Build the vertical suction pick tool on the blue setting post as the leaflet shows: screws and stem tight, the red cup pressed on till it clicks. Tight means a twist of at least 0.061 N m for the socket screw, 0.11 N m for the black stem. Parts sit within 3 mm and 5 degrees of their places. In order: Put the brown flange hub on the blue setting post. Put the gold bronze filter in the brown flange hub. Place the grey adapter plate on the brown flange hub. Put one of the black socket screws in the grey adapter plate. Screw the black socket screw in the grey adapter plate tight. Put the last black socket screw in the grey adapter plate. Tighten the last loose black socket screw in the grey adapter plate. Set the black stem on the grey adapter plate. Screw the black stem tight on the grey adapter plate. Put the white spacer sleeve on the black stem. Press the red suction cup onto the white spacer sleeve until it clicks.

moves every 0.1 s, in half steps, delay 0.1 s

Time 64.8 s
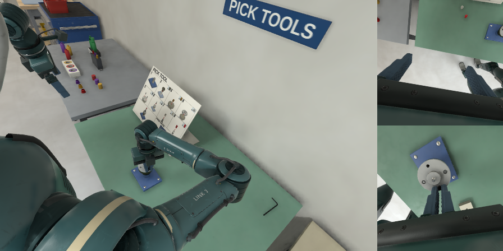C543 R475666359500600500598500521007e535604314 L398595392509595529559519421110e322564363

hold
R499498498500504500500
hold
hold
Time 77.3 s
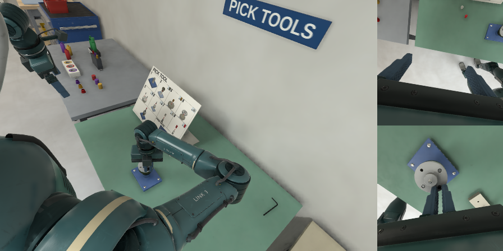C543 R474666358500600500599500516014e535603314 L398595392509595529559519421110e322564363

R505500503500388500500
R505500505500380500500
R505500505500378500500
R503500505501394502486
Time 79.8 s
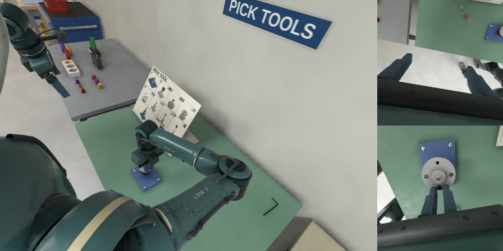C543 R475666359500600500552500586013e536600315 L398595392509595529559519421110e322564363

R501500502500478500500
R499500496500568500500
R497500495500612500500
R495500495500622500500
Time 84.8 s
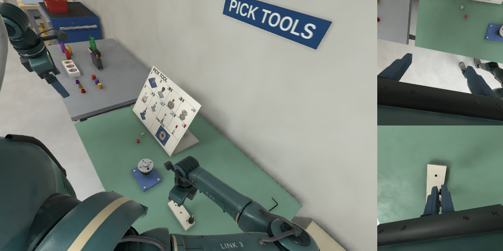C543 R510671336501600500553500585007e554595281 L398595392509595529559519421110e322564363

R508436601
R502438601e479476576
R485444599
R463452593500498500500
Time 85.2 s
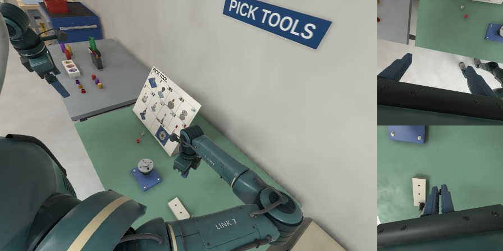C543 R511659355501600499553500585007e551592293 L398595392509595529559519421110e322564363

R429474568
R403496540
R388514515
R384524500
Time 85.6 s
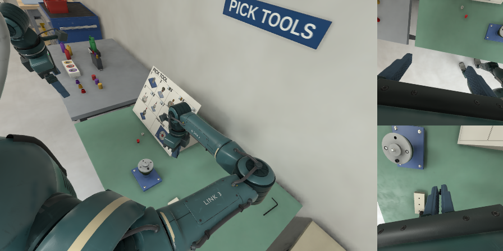C543 R494653371501600499552500585007e539592313 L398595392509595529559519421110e322565363

R393528493
R403526493
R426520493
R449514495
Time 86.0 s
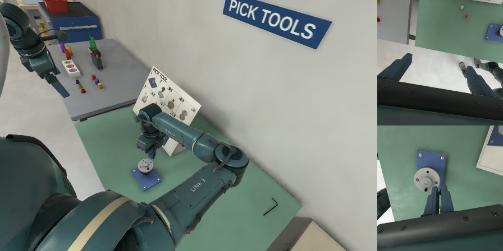C543 R472659369501600500552500585006e529596323 L398595392509595529559519421110e322565363

R475506498
hold
hold
hold
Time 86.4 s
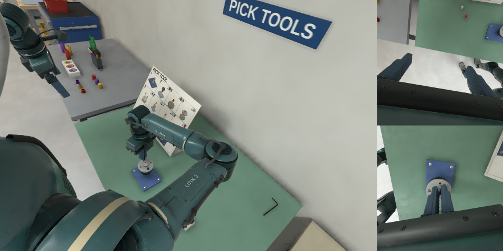C543 R468660369500600500552500585006e527596324 L398595392509595529559519421110e322565363

R498502501
R497506503
R493508506
R493508506
R495508503
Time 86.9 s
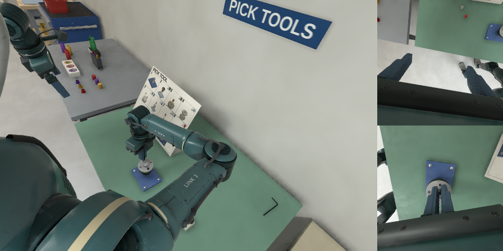C543 R467661370500600500552500585006e526597325 L398595392509595529559519421110e322565363

R496508501502500499500
R498508501
R498510501
R501508502
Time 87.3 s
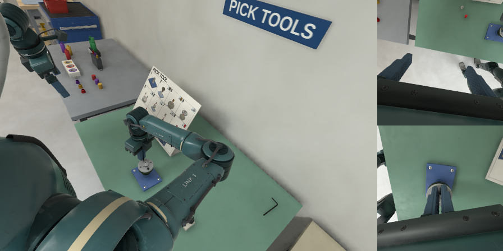C543 R466663370500600500552499585006e526598325 L398595392509595529559519421110e322565363

R501508502
R500508500
R500510500
R500508500
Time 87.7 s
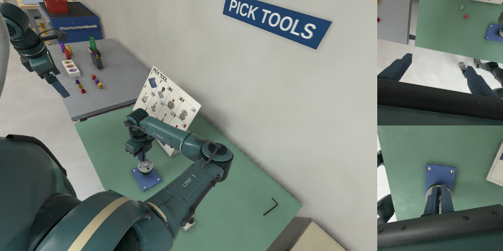C543 R466665370501600501552499585006e525599325 L398595392509595529559519421110e322565363

hold
hold
R502502501500540500500
R505502503500580500500
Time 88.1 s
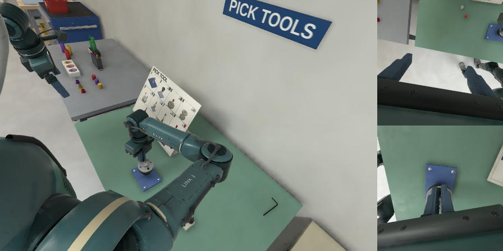C543 R466665370500600500554499584006e525600325 L397595392509595529559519421110e322565363

R507502504500596500500
R507504502500596500500
R507504502500596500500
R506502500500582500514
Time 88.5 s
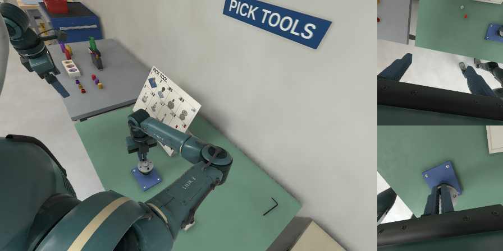C543 R467665371500600500595500530006e526602324 L397595392509595529559519421110e322565363

R502502499500508500507
R496504499500428500500
R493500498500386500500
R493498496500376500500e500478506
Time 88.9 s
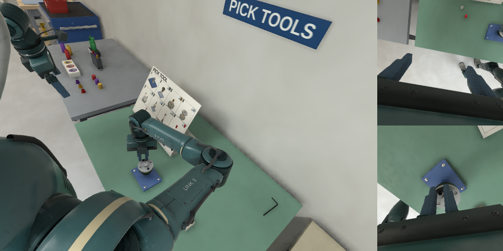C543 R467666371500600500592500540013e525602324 L398595392509595529559519421110e322565363

R495498495500376500500
R497500495501394502487
R499500498501478502500
R503500505500566500500
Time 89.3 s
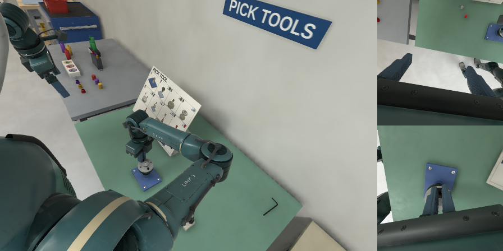C543 R466665370500600500537500593007e526599325 L397595392509595529559519421110e322564363

R506500507500614500500
R506500507500622500500
R507500504500622500500
R507500502499606498515
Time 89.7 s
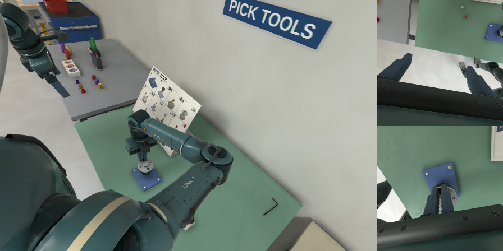C543 R467666371500600500592500539007e526602324 L397595392509595529559519421110e322564363

R502500501500524500507
R496502499500434500500
R493500498500388500500
R493500496500378500500
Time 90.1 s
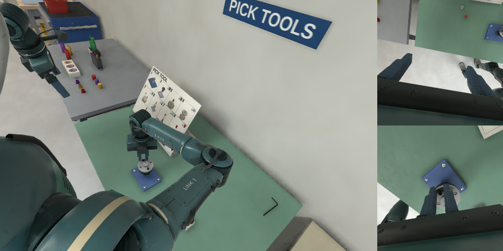C543 R467666371500600500592500540014e525601324 L398595392509595529559519421110e322564363

R495500495500376500500
R497500495500394500486e503480503
R499500498501478502500
R503500503500566500500
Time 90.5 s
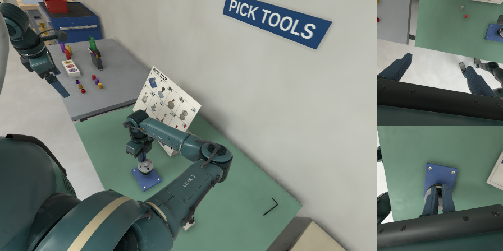C543 R466666370500600500537500593007e525598325 L397595392509595529559519421110e322564363

R506500507500612500500
R506500507500622500500
R507500504500622500500
R507500502500606500515
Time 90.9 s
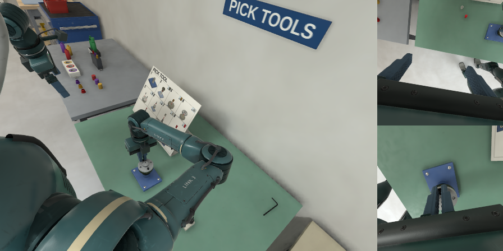C543 R467666371500600500593500538007e526602324 L397595392509595529559519421110e322564363

R502500501500522500507
R498500499500434500500
R493500498502386499500
R493500496502376499500
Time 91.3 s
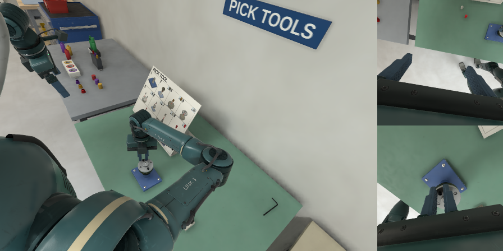C543 R467666371500600500592500540014e526601324 L398595392509595529559519421110e322564363

R494500493500378500500
R497500495500394500486
R500500500500478500500
R503500505500568500500
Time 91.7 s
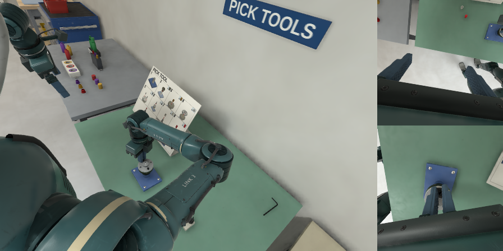C543 R466666370500600500537500593008e526599325 L397595392509595529559519421110e322564363

R504500507500614500500
R506500507500620500500
R507500504500622500500
R507500502500614500500
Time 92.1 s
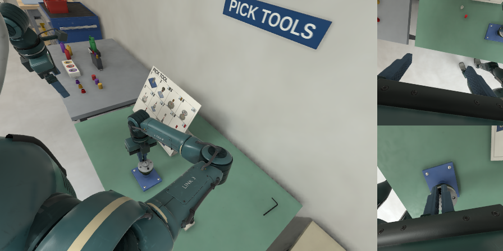C543 R466666371500600500587500549007e525601324 L398595392509595529559519421110e322564363

R505500503500574500500
hold
hold
hold
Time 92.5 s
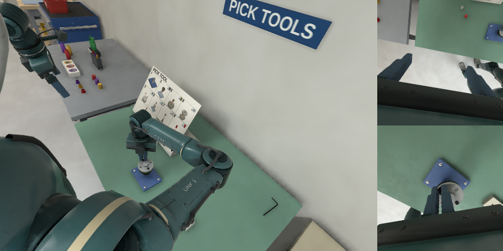C543 R467666371500600500600500496007e526603323 L397595392509595529559519421110e322564363

R498500501502450499514
R496500501502400499507
R493500498500378500500e498476509
R493500496500378500500
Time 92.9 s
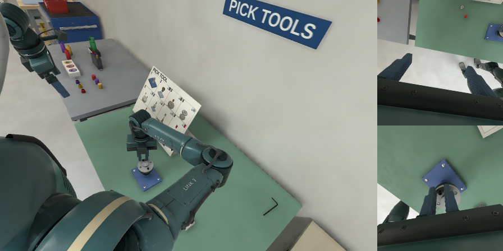C543 R467666371500600500591500541014e525601324 L398595392509595529559519421110e322564363

R494500493500378500500
R497500495500392500486
R499500498500478500500
R503500505500568500500
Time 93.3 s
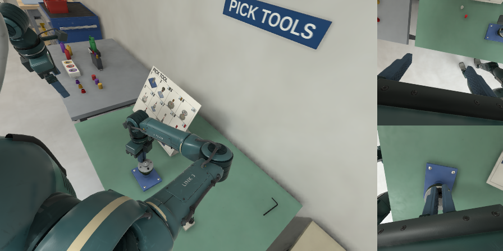C543 R466666370500600500537500593007e525598325 L398595392509595529559519421110e322564363

R504500507500612500500
R506500507500622500500
R507500504500624500500
R507500502500606500514
